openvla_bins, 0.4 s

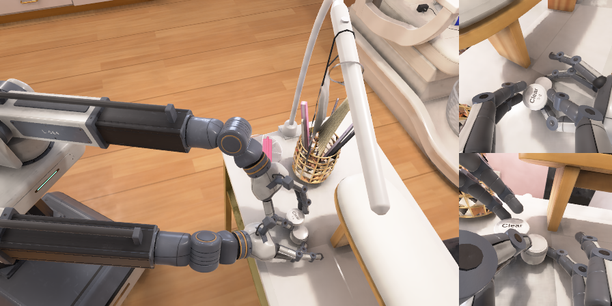R 166 196 783, 89 -2 46, 37 64 -68, 59, tips 0 -29 145, 12 70 147, -12 22 147. L 155 145 766, 59 74 33, -68 67 -29, 34, tips 0 27 145, 12 -21 145, -12 -28 147. Camera 766, 0 -59 -80

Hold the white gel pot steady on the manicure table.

128 128 128 128 128 128 88 128 128 128 128 128 128 128 128 128 133 138 122 128 128 128 40 128 128 128 128 128 128 128 128 128
